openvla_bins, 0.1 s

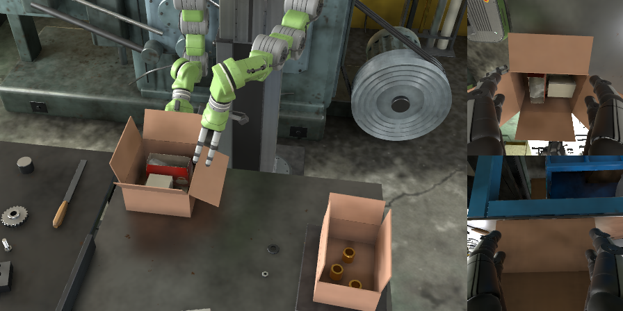R -194 -39 1747, -11 98 -19, 99 10 -10, 126, tips 18 -74 147, 18 74 147, -18 74 147, -18 -74 147. L -78 -37 1539, -26 66 70, -13 70 -71, 126, tips 18 74 146, 18 -74 147, -18 -74 147, -18 74 147. Camera 1243, 1 -72 -69

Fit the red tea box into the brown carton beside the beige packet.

127 128 128 128 128 128 255 128 128 128 128 128 128 128 128 128 128 128 128 127 128 128 128 128 128 255 128 128 128 128 128 128 128 128 128 128 128 128
